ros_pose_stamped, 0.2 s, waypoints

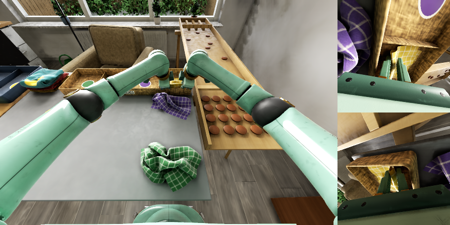R 731 -82 803, 45 16 -88, -89 8 -45, 17. L 730 6 802, 45 -16 -88, 89 8 45, 17. Base. Head 0 52. Camera 216 0 1206, 62 0 -78, 0 -100 0
right_pose: {position: {x: 0.7309, y: -0.0816, z: 0.8034}, orientation: {x: -0.669, y: 0.701, z: -0.102, w: 0.226}}
right_gripper: {position: 0.0166}
left_pose: {position: {x: 0.7305, y: 0.0057, z: 0.8024}, orientation: {x: 0.671, y: 0.698, z: 0.102, w: 0.227}}
left_gripper: {position: 0.0166}
base: {forward: 0.0000, left: 0.0000, turn_left: 0.000}
head: {pan: -0.002, tilt: 0.901}

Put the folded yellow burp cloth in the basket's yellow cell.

right_pose: {position: {x: 0.7345, y: -0.0815, z: 0.8060}, orientation: {x: -0.669, y: 0.700, z: -0.104, w: 0.229}}
right_gripper: {position: 0.0233}
left_pose: {position: {x: 0.7340, y: 0.0056, z: 0.8049}, orientation: {x: 0.670, y: 0.699, z: 0.103, w: 0.227}}
left_gripper: {position: 0.0232}
base: {forward: 0.0000, left: -0.0007, turn_left: 0.000}
head: {pan: -0.003, tilt: 0.900}
